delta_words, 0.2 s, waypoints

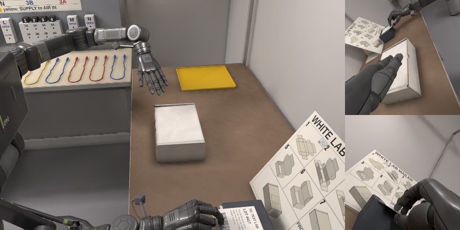R 100 642 481, 88 47 8, 47 -88 5, 2, tips 16 39 125, 24 55 126, 6 55 125, -10 40 66, -22 39 60. L -108 589 1074, 4 99 -9, -38 10 92, 31, tips 55 -104 75, 27 -145 95, 4 -153 102, -18 -145 98, -40 -124 85. Base. Camera 720, -1 56 83, 100 1 0

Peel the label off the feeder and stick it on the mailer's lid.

R right 1 close 1t500506498i498493499m500494499r500500497l501500497 L right 0 open 1t500500500i500500501m500501501r500500500l500499499 B500500500
